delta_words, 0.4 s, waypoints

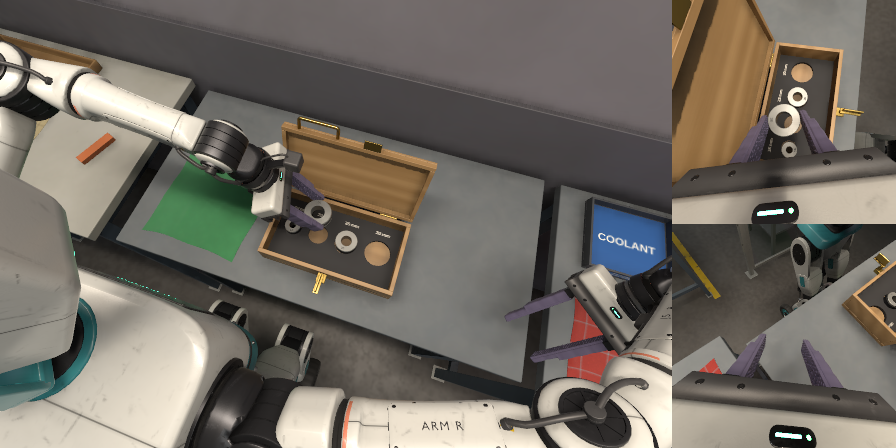R 342 617 19, -51 83 -23, -43 -1 90, 67. L -50 609 266, 47 88 -1, -1 0 -100, 58. Base. Camera 725, -1 93 36, 100 1 0

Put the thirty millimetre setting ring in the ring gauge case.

R right 3 near 2 tipnear 1 cw 2 L right 6 up 1 near 2 tipaway 0 close 11 B500500500
